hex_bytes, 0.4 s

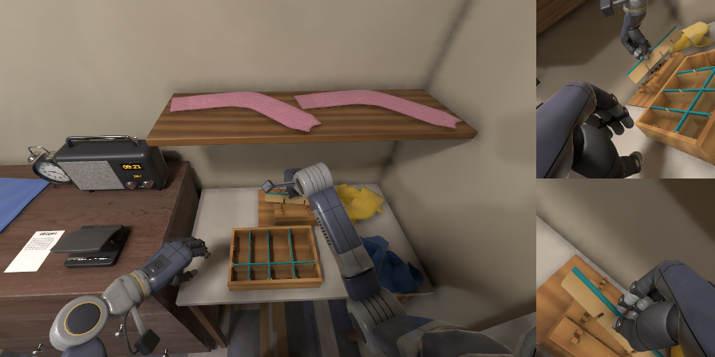R 73 550 485, 1 99 10, -14 -10 98, 0, tips 17 41 123, 21 55 126, 3 52 124, -13 48 121, -28 50 109. L -170 536 246, 27 88 39, -50 47 -72, 29, tips 15 -25 124, 21 -69 125, 4 -69 125, -12 -70 122, -28 -72 109. Base. Head -3 44. Camera 1473, 0 70 71, 100 0 0

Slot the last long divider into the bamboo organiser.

8526EA7B07938265ECFFB800800800800800800800800800800800800800800800800800800800800800B1C800800800800800800800800800800800800800800800800800800800800
